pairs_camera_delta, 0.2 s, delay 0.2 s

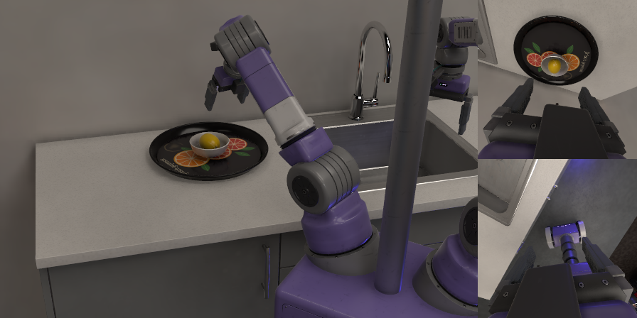R 476 -85 1629, 0 88 48, 86 24 -45, 94. L -38 -160 1888, -23 59 77, -87 24 -44, 91. Camera 984, 0 -88 -48

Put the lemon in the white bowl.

done
